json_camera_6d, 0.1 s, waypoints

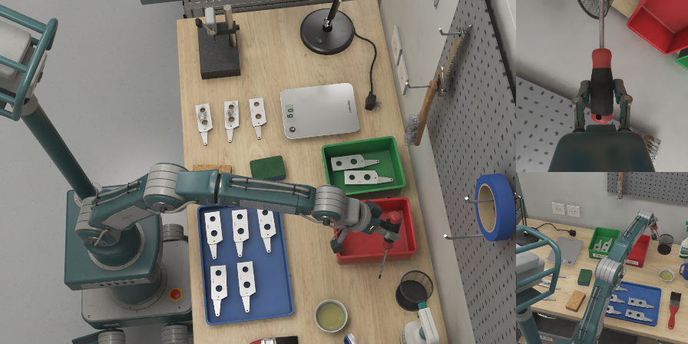R 309 137 1626, 78 34 53, -30 -54 78, 33. Base. Camera 1814, -5 -42 -91
{"arm": {"position": [0.309, 0.137, 1.626], "rotation": [-0.554, 0.769, 0.320, -0.301, -0.544, 0.783], "gripper": 0.033}, "base": [0.000, 0.000, 0.000]}

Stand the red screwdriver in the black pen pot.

{"arm": {"position": [0.357, 0.145, 1.624], "rotation": [-0.418, 0.798, 0.434, -0.216, -0.551, 0.806], "gripper": 0.000}, "base": [0.000, -0.001, 0.000]}
